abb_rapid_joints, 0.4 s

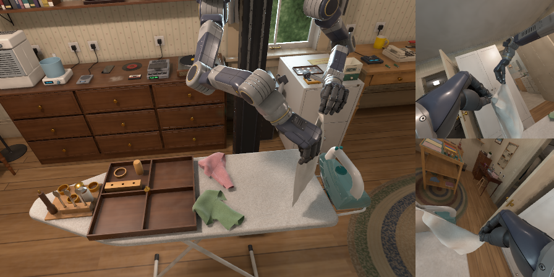R joints 12 63 -42 53 67 -70 -30, 643 -19 1170, -4 19 -98, 60 79 13, 0, tips 14 44 125, 21 52 126, 4 50 127, -12 47 122, -28 49 109. L joints -68 -44 41 115 43 16 -5, 440 125 1166, 71 -48 -52, -54 11 -84, 0, tips 15 -42 125, 23 -50 126, 4 -49 127, -13 -47 122, -28 -49 109. Torso joints 795. Base. Camera 1123 -302 1649, -77 3 -64, 8 100 -5
T_ROB_R: MoveAbsJ [11.9,62.9,-42.3,53.4,67.5,-70.0,-29.6], vmax, fine, tool0;
T_ROB_R: g_MoveTo 0.0;
T_ROB_R: Set_thumb [13.5,44.2,125.2];
T_ROB_R: Set_index [21.4,52.1,126.1];
T_ROB_R: Set_middle [3.8,49.7,126.6];
T_ROB_R: Set_ring [-12.5,47.0,121.8];
T_ROB_R: Set_little [-27.9,48.8,109.2];
T_ROB_L: MoveAbsJ [-68.1,-44.5,41.0,115.1,43.4,16.1,-4.9], vmax, fine, tool0;
T_ROB_L: g_MoveTo 0.0;
T_ROB_L: Set_thumb [15.1,-41.8,125.0];
T_ROB_L: Set_index [23.0,-50.1,125.7];
T_ROB_L: Set_middle [4.1,-49.0,126.5];
T_ROB_L: Set_ring [-12.7,-47.1,121.8];
T_ROB_L: Set_little [-28.0,-49.1,109.5];
Set_torso [795.0];
Set_base [0.0,0.0,0.0];

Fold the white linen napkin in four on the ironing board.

T_ROB_R: MoveAbsJ [10.9,63.4,-41.9,51.0,68.1,-69.3,-32.2], vmax, fine, tool0;
T_ROB_R: Set_thumb [16.7,65.5,117.2];
T_ROB_R: Set_index [19.8,38.5,120.7];
T_ROB_R: Set_middle [4.6,41.9,122.6];
T_ROB_R: Set_little [-27.9,48.7,109.2];
T_ROB_L: MoveAbsJ [-80.6,-51.8,44.0,107.1,37.3,32.7,-0.7], vmax, fine, tool0;
T_ROB_L: Set_thumb [16.5,-61.7,117.7];
T_ROB_L: Set_index [20.2,-38.4,121.1];
T_ROB_L: Set_middle [4.5,-41.5,123.1];
T_ROB_L: Set_ring [-12.7,-47.8,121.8];
Set_base [0.2,0.0,0.0];
